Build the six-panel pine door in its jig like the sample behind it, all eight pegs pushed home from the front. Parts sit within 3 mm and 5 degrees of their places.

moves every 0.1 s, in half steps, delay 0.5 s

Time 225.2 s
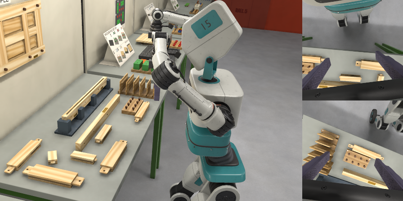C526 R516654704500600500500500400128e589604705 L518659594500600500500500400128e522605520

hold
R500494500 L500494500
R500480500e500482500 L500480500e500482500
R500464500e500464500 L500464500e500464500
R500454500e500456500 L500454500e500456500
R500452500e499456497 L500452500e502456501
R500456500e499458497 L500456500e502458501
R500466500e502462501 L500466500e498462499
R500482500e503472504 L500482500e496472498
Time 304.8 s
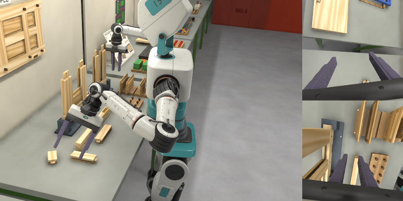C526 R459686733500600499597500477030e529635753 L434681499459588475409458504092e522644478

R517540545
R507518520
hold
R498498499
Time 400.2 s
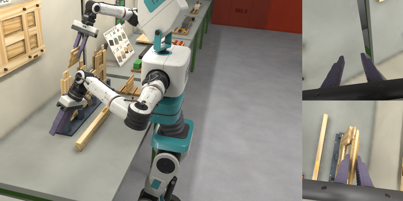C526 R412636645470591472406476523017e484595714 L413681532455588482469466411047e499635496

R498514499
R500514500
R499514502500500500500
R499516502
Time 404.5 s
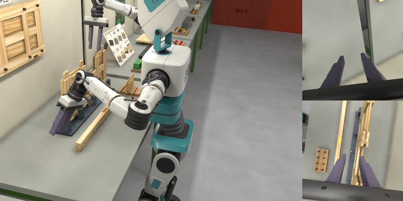C526 R433637688494597477403500524037e499600740 L413681532456588482468466411047e499635496

R554552577508498498500
R552556576509500496500
R552560573507500495500
R551564570506500497500
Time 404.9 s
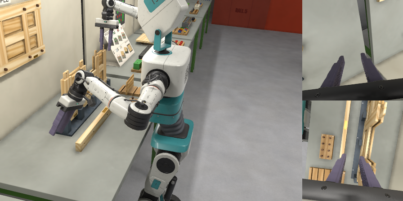C526 R446645706496599484403500524037e513606753 L413681532456588482468466411047e499635496

R547568568508500498500
R545572565508500498500
R542576561506500497500
R540580557506500497500
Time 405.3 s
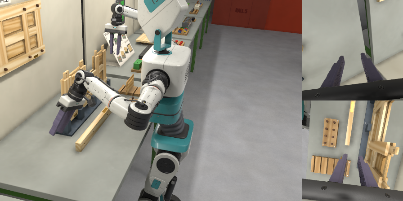C526 R456655722497599489403499523030e523613759 L413681532455588482468466411047e499635496

R537586554507500499500
R534590547505500498500
R528586540505500498500
R521578532
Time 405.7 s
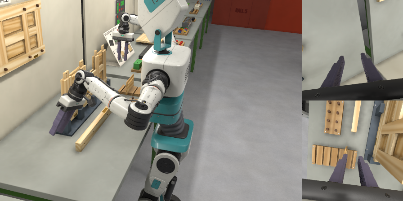C526 R468672738498600494403500523030e539627766 L413681532455588482468466411047e499635496

R515556519503500499500
R505526507
hold
hold
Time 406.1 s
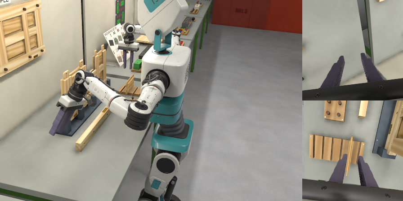C526 R475689749500600498403500523030e548635766 L413681532455588482469466411047e499635496

hold
R499516502
R499536502
R500544500
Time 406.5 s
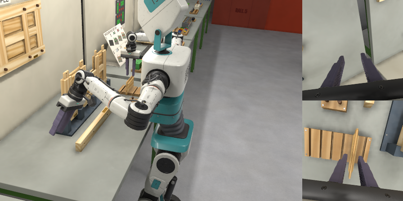C526 R479702753501600500403501523030e552638766 L413681532455588482469466411047e499635496

R500542500
R500540500
R500540500501502503500
R500542500
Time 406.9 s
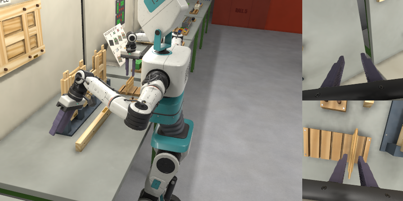C526 R478703753500600500403500523030e552638766 L413681532455588482469466411047e499635496

R502540501
R500524500
hold
hold
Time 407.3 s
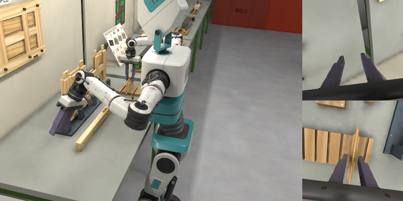C526 R478713753501600500403500524030e552639766 L413681532455588482469466411047e499635496

R500500500500500500470
hold
hold
hold
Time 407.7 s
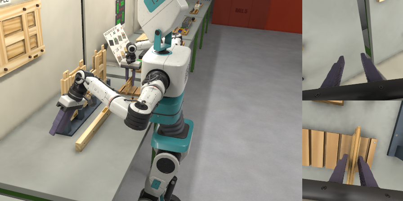C526 R478720753500600500403500524030e551640766 L413681532456588482469466411047e499635496

hold
hold
R500496500
R500480500
R500460500
